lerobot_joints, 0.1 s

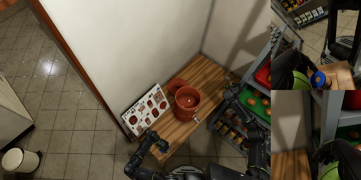R joints 76 22 -53 69 17 -96 114, 710 -238 385, 56 14 -82, 24 -97 0, 50, tips 15 14 124, 21 79 125, 4 79 125, -13 80 121, -28 82 109. L joints 18 53 -37 100 90 -88 -85, 295 255 64, -13 6 -99, 42 91 0, 19, tips 15 -24 124, 15 -71 125, 7 -44 64, -9 -41 57, -21 -40 52. Torso joints 470. Base. Camera 21 265 1645, 47 13 -88, 4 -99 -13
{"right_j1.pos": 76.4, "right_j2.pos": 21.6, "right_j3.pos": -53.4, "right_j4.pos": 69.1, "right_j5.pos": 17.2, "right_j6.pos": -95.7, "right_j7.pos": 113.7, "right_grip.pos": 52, "right_thumb_x.pos": 15.3, "right_thumb_y.pos": 14.2, "right_thumb_z.pos": 124.2, "right_index_x.pos": 21.5, "right_index_y.pos": 78.8, "right_index_z.pos": 125.1, "right_middle_x.pos": 3.7, "right_middle_y.pos": 79.4, "right_middle_z.pos": 125.4, "right_ring_x.pos": -12.7, "right_ring_y.pos": 80.0, "right_ring_z.pos": 121.3, "right_little_x.pos": -27.8, "right_little_y.pos": 81.9, "right_little_z.pos": 109.0, "left_j1.pos": 17.6, "left_j2.pos": 52.6, "left_j3.pos": -37.0, "left_j4.pos": 100.3, "left_j5.pos": 89.8, "left_j6.pos": -88.2, "left_j7.pos": -84.7, "left_grip.pos": 19, "left_thumb_x.pos": 15.0, "left_thumb_y.pos": -23.8, "left_thumb_z.pos": 124.2, "left_index_x.pos": 15.3, "left_index_y.pos": -70.9, "left_index_z.pos": 125.2, "left_middle_x.pos": 6.6, "left_middle_y.pos": -43.9, "left_middle_z.pos": 64.1, "left_ring_x.pos": -9.4, "left_ring_y.pos": -41.0, "left_ring_z.pos": 57.0, "left_little_x.pos": -21.3, "left_little_y.pos": -40.3, "left_little_z.pos": 52.2, "t1.pos": 469.7, "forward.pos": 0.0, "left.pos": 0.0, "turn_left.pos": 0.0}

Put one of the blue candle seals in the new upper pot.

{"right_j1.pos": 76.4, "right_j2.pos": 21.6, "right_j3.pos": -53.4, "right_j4.pos": 69.2, "right_j5.pos": 17.2, "right_j6.pos": -95.8, "right_j7.pos": 113.8, "right_grip.pos": 52, "right_thumb_x.pos": 15.3, "right_thumb_y.pos": 14.3, "right_thumb_z.pos": 124.8, "right_index_x.pos": 21.4, "right_index_y.pos": 78.8, "right_index_z.pos": 125.1, "right_middle_x.pos": 3.7, "right_middle_y.pos": 79.0, "right_middle_z.pos": 125.5, "right_ring_x.pos": -12.7, "right_ring_y.pos": 79.6, "right_ring_z.pos": 121.1, "right_little_x.pos": -27.7, "right_little_y.pos": 82.1, "right_little_z.pos": 109.0, "left_j1.pos": 16.9, "left_j2.pos": 56.5, "left_j3.pos": -33.2, "left_j4.pos": 106.1, "left_j5.pos": 93.6, "left_j6.pos": -87.1, "left_j7.pos": -76.4, "left_grip.pos": 4, "left_thumb_x.pos": 15.1, "left_thumb_y.pos": -31.8, "left_thumb_z.pos": 123.0, "left_index_x.pos": 16.3, "left_index_y.pos": -62.1, "left_index_z.pos": 123.4, "left_middle_x.pos": 6.6, "left_middle_y.pos": -44.9, "left_middle_z.pos": 62.5, "left_ring_x.pos": -10.4, "left_ring_y.pos": -41.9, "left_ring_z.pos": 56.4, "left_little_x.pos": -21.0, "left_little_y.pos": -40.3, "left_little_z.pos": 52.3, "t1.pos": 469.8, "forward.pos": 0.1, "left.pos": -0.1, "turn_left.pos": 0.0}
